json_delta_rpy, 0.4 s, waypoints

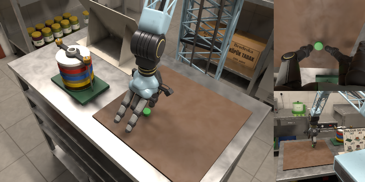R 807 90 53, 0 0 -100, 98 -18 0, 37, tips 0 -33 175, 30 123 158, 0 28 177, -30 119 162. Base. Camera 1326 393 718, -60 -40 -69, -55 84 -1

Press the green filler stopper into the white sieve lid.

{"arm": {"position": {"x": -0.9, "y": 0.4, "z": -14.0}, "grip": 0.28, "thumb": {"thumb_x": 0.0, "thumb_y": -1.3, "thumb_z": -0.1}, "index": {"index_x": 0.0, "index_y": 1.8, "index_z": -1.7}, "middle": {"middle_x": 0.0, "middle_y": 3.3, "middle_z": 0.9}, "ring": {"ring_x": 0.0, "ring_y": 5.9, "ring_z": -5.3}}}
